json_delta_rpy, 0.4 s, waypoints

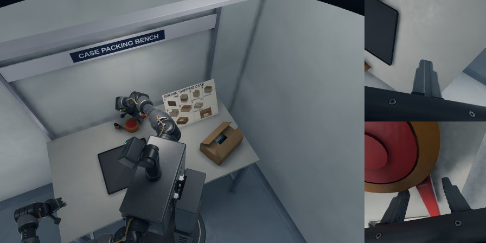R 439 -633 37, -25 -28 -93, 75 -66 -1, 55. L 565 153 225, -7 -44 -89, 64 67 -38, 0. Base. Camera -153 347 1649, 14 -54 -83, -96 -27 2

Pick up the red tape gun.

{"right": {"position": {"x": 5.2, "y": 5.1, "z": -16.9}, "rotation": {"roll": 0.0, "pitch": -0.2, "yaw": 0.1}}, "left": {"position": {"x": 0.1, "y": 0.2, "z": -0.1}}}
